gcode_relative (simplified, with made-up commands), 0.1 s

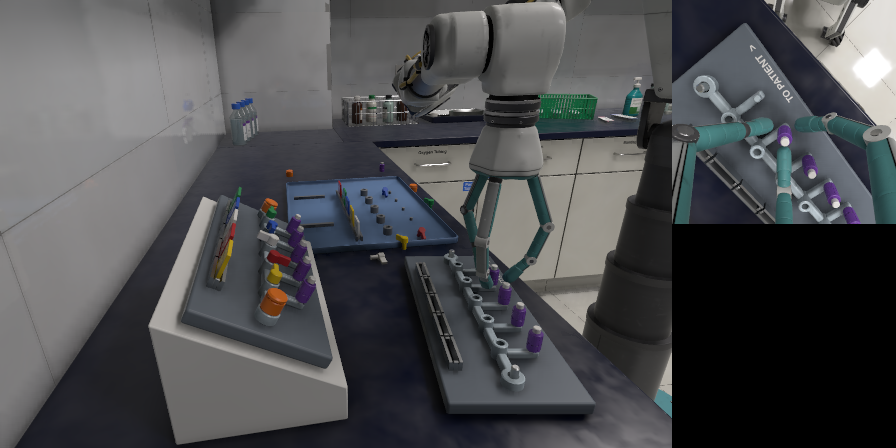R 488 -45 44, -2 1 -100, 23 97 1, 26, tips 0 -19 199, 17 9 199, -17 10 199. Base. Camera 946 233 326, -53 -75 -38, -81 58 -2

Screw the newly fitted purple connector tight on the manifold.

G91 G1 X0.0 Y0.2 Z5.2 A-0.3 B-0.7 C2.5 S27.7
